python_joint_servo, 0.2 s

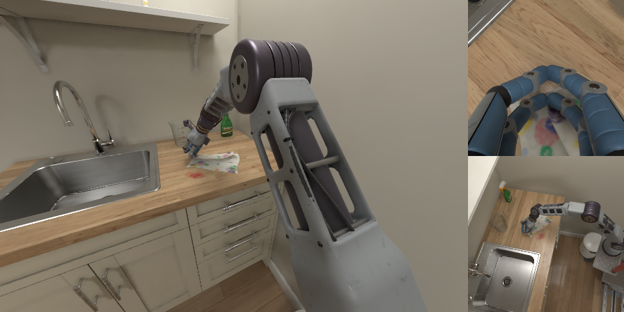R joints -9 38 77 34 46 25, 1037 210 956, 32 45 -83, 81 -59 -1, 0, tips 18 -3 147, 18 7 148, -18 8 148, -18 -5 147. Torso joints 294. Base. Head -14 28. Camera 333 167 1294, 86 -22 -47, -25 -97 0
arm.servo_j([-0.149, 0.659, 1.342, 0.589, 0.802, 0.434])
arm.gripper.move(0.000)
arm.move_thumb(0.018, -0.003, 0.147)
arm.move_index(0.018, 0.007, 0.148)
arm.move_middle(-0.018, 0.008, 0.148)
arm.move_ring(-0.018, -0.005, 0.147)
torso.move(0.294)
base.move(0.000, 0.000, 0.000)
head.move(-0.249, 0.486)

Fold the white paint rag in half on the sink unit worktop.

arm.servo_j([-0.157, 0.670, 1.332, 0.592, 0.803, 0.424])
arm.move_thumb(0.018, 0.027, 0.127)
arm.move_index(0.018, -0.036, 0.117)
arm.move_middle(-0.018, -0.034, 0.118)
arm.move_ring(-0.018, 0.035, 0.118)
head.move(-0.251, 0.487)
